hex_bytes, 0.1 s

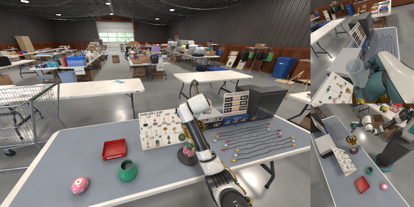R 245 344 604, -18 64 75, 97 0 23, 24, tips 15 18 124, 15 72 125, 6 43 67, -10 40 59, -21 39 53. Base. Camera 1530, 0 47 88, 100 0 0

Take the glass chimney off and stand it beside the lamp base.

81770680F7EB7FE815E7B800800800800800800800800800800800800800800800800800800
